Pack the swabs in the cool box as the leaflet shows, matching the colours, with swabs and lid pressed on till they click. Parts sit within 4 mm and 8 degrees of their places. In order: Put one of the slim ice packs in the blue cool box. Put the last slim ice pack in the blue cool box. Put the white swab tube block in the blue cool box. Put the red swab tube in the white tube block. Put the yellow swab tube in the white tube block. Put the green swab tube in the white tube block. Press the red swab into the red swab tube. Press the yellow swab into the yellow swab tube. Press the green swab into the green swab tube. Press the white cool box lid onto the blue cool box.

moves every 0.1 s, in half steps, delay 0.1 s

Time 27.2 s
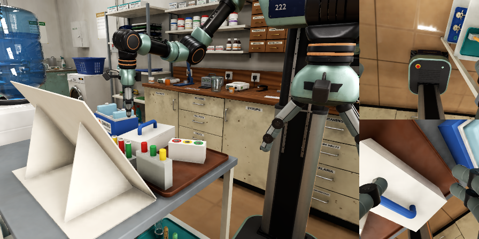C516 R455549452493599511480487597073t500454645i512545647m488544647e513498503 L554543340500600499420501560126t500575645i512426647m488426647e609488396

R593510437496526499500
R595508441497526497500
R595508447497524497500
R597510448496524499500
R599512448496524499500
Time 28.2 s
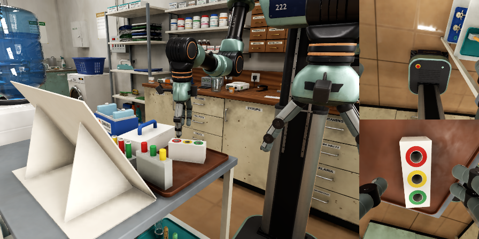C516 R502558422499600506523494597073t500454645i512545647m488544647e548511483 L554543340500600499420501560126t500575645i512426647m488426647e609488396

hold
R500500503
hold
hold
hold
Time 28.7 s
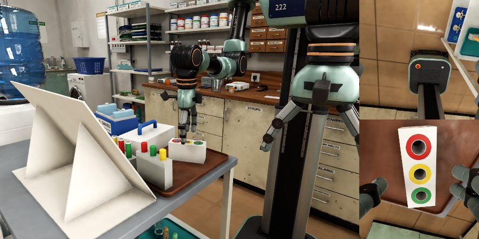C516 R505561421500600506525494597073t500454645i512545647m488544647e551511482 L554543340500600499420501560126t500575645i512426647m488426647e609488396

R503512505t500505500i500495500m500495500
R506528508
R505536507t500505500m500495500
R503532503t500505500i500495500m500495500
R502518501i500497500m500497500
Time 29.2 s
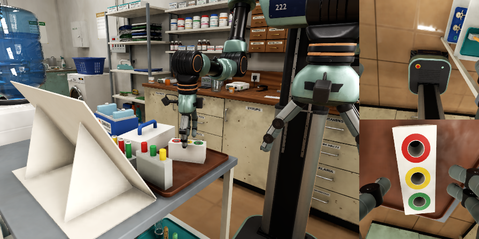C516 R506566422500600506525494597065t500459645i512541647m488540647e552512483 L554543340500600499420501560126t500575645i512426647m488426647e609488396

Rt500510499i500492499m500492499
Rt500502500i500498500m500498500
R502498501t500507499i500494499m500494499
Rt500504500i500495500m500495500
hold
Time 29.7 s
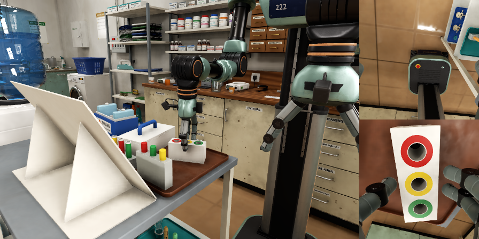C516 R506569422500600506525494597052t500466645i512535646m488534646e551512484 L554543340500600499420501560126t500575645i512426647m488426647e609488396

Rt500504501i500496501m500496501
Rt500504501i500496501m500496501
Ri500495500m500496500
Rt500499500i500494500m500499500
Rt500507498i500495498m500495498
Rt500516495i500489497m500488497
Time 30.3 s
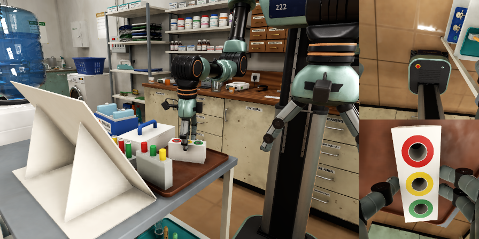C516 R505569422500600506525494597041t500470646i512529647m488529647e551512483 L554543340500600499420501560126t500575645i512426647m488426647e609488396

Rt500525491i500484495m500483495
Ri500483495m500483495
Rm500482495
Ri500482495
R503480503497500503500
R505452504492500506500
R505422504484500513500
